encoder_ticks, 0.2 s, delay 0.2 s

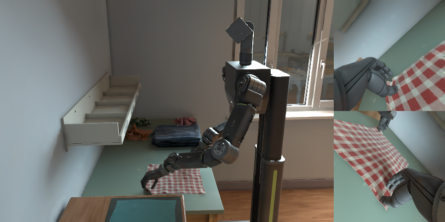R joints -24 14 -33 110 -24 -51 37, 295 -72 16, -1 0 -100, 99 14 0, 23, tips 13 21 104, 18 57 105, 3 58 105, -10 58 102, -23 60 92. L joints 25 27 -58 73 -19 -42 79, 563 170 25, 27 2 -96, -96 -8 -28, 26, tips 13 -20 104, 17 -59 105, 3 -58 105, -11 -59 102, -23 -61 92. Torso joints 844. Base. Camera 453 1501 867, 0 -95 -31, -100 0 -2
1777,2203,1667,3300,1778,1462,2468,23,13,21,104,18,57,105,3,58,105,-10,58,102,-23,60,92,2333,2352,1386,2884,1829,1571,2949,26,13,-20,104,17,-59,105,3,-58,105,-11,-59,102,-23,-61,92,844,0,0,2048

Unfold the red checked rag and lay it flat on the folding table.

1779,2201,1669,3284,1776,1475,2473,23,13,21,104,18,56,105,3,57,105,-10,58,102,-23,60,92,2333,2352,1386,2883,1830,1571,2949,27,13,-20,104,17,-59,105,4,-59,105,-10,-59,102,-23,-61,92,844,0,0,2048
